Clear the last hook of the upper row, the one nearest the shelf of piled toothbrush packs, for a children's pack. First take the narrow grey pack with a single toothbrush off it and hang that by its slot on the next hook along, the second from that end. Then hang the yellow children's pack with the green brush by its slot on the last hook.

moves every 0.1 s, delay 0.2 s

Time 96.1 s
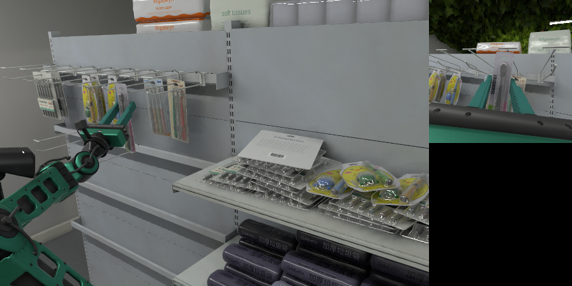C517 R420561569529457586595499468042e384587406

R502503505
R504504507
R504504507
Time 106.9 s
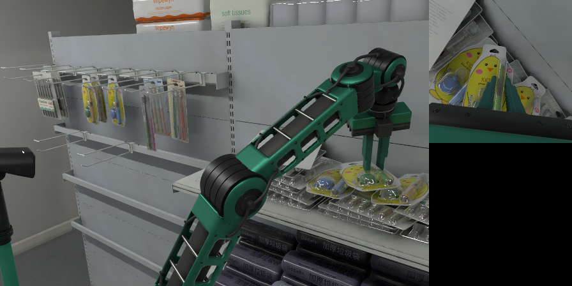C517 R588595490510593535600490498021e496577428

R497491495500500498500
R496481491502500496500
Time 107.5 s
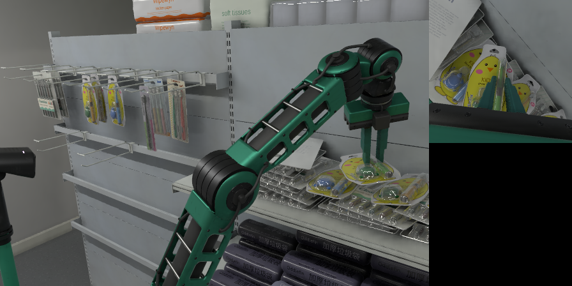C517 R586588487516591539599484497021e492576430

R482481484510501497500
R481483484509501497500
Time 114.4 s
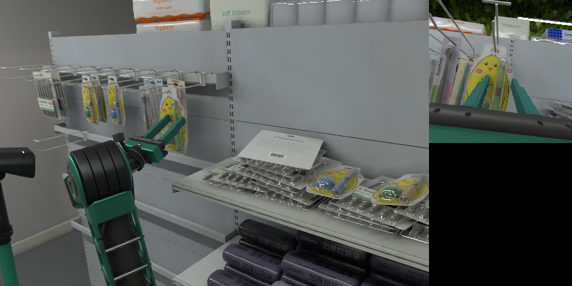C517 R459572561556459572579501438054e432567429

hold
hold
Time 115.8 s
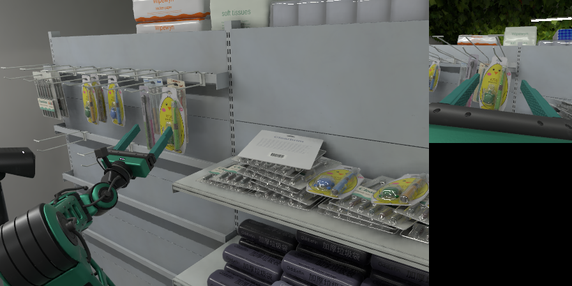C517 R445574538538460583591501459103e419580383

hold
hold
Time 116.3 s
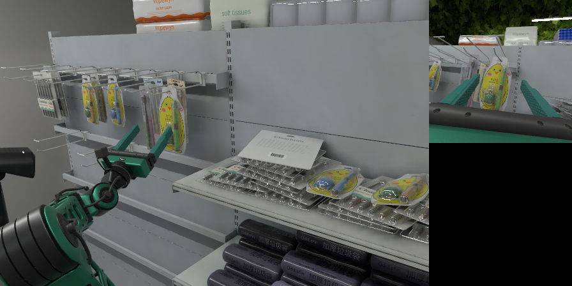C517 R445574538537460584591501459103e419580383

hold
hold
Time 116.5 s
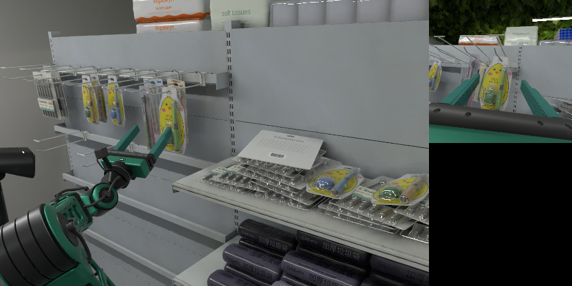C517 R444574538537460584591501459103e419580383

hold
hold
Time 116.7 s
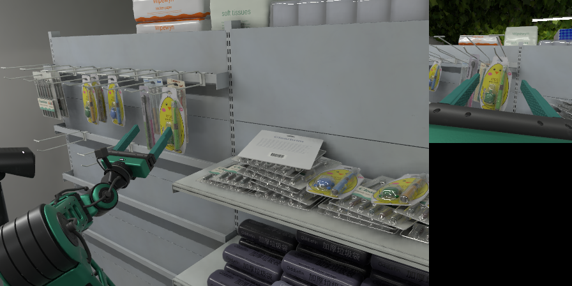C517 R444574538537460584591501459103e419580383

hold
hold
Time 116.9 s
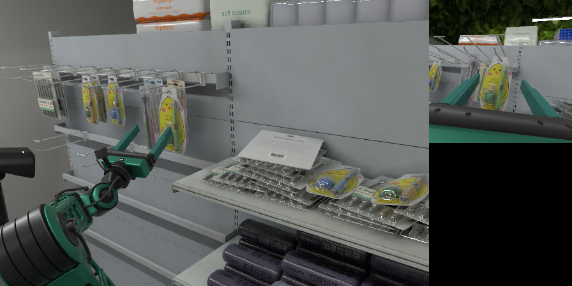C517 R444574538537460584591501459103e419580383

hold
hold
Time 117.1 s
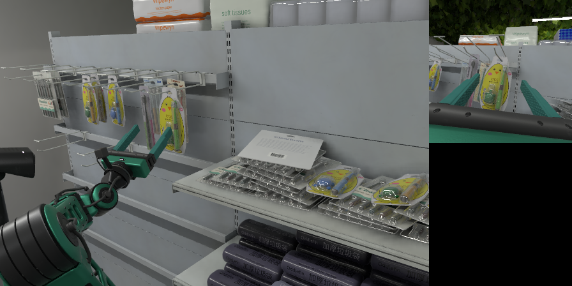C517 R444574538537460584591501459103e419580383

done
